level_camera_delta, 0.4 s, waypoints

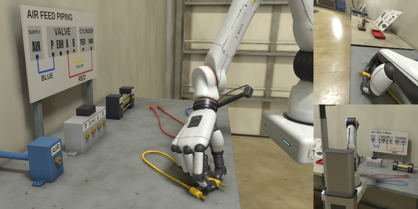R 146 377 639, 26 94 -22, -64 0 -77, 0, tips 24 50 154, 26 80 156, 9 62 98, -14 57 87, -30 57 79. Camera 1232, 0 26 97, 100 -1 0

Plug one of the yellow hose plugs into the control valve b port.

R497462505500500500500t502515494i503486492m500500494r500502494l500502495
